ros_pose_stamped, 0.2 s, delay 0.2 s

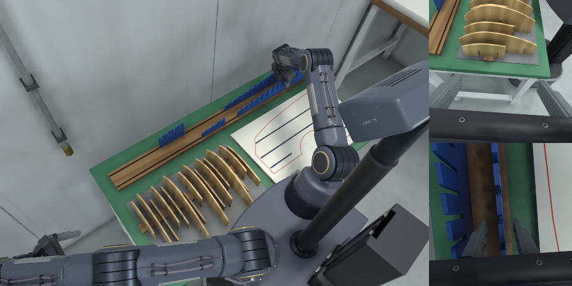R 520 -609 52, -3 -34 -94, -99 11 0, 37. L 395 505 213, -8 -75 -66, -99 11 0, 110. Base. Camera -22 465 1191, 37 -42 -83, -69 -72 5
right_pose: {position: {x: 0.5199, y: -0.6086, z: 0.0525}, orientation: {x: 0.657, y: -0.734, z: 0.118, w: 0.129}}
right_gripper: {position: 0.0371}
left_pose: {position: {x: 0.3953, y: 0.5051, z: 0.2126}, orientation: {x: 0.608, y: -0.679, z: 0.276, w: 0.307}}
left_gripper: {position: 0.1100}
base: {forward: 0.0000, left: 0.0000, turn_left: 0.000}

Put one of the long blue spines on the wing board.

right_pose: {position: {x: 0.5194, y: -0.6087, z: 0.0470}, orientation: {x: 0.657, y: -0.734, z: 0.119, w: 0.128}}
right_gripper: {position: 0.0401}
left_pose: {position: {x: 0.3949, y: 0.5098, z: 0.2109}, orientation: {x: 0.605, y: -0.675, z: 0.280, w: 0.316}}
